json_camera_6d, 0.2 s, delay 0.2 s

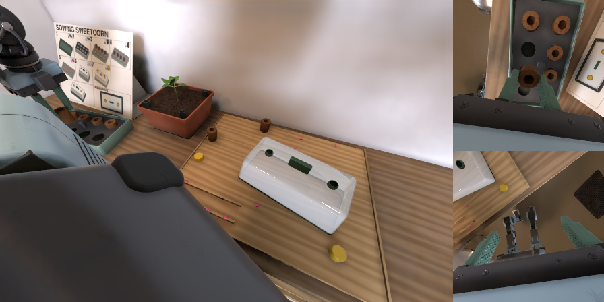R 238 118 73, 0 67 74, 70 53 -48, 110. L -494 -125 487, -10 64 76, 37 -68 63, 34. Base. Head 46 48. Camera 405, 0 -67 -74
{"right": {"position": [0.238, 0.118, 0.073], "rotation": [0.717, -0.515, 0.470, 0.697, 0.530, -0.483], "gripper": 0.110}, "left": {"position": [-0.494, -0.125, 0.487], "rotation": [-0.922, -0.346, 0.174, 0.375, -0.684, 0.626], "gripper": 0.034}, "base": [0.000, 0.000, 0.000], "head": [0.798, 0.831]}

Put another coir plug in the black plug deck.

{"right": {"position": [0.238, 0.118, 0.073], "rotation": [0.717, -0.515, 0.470, 0.697, 0.529, -0.484], "gripper": 0.110}, "left": {"position": [-0.533, -0.108, 0.517], "rotation": [-0.958, -0.271, 0.097, 0.267, -0.714, 0.647], "gripper": 0.030}, "base": [0.000, 0.000, 0.000], "head": [0.798, 0.831]}
